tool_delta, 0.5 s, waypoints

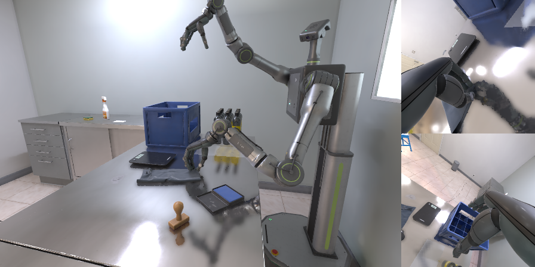R -32 -187 1171, 0 100 0, -97 0 24, 114, tips 18 -13 147, 25 124 148, 5 125 149, -15 125 145, -33 123 122. L -29 407 895, -14 98 -16, 89 5 -46, 14, tips 17 -40 147, 25 -71 149, 5 -72 148, -15 -71 144, -33 -74 130. Camera 426, 0 25 97, 100 1 0

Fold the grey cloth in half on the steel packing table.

R500500500500500500500 L500500502500500500486t502484496i500509498m500506498r500505500l500505500
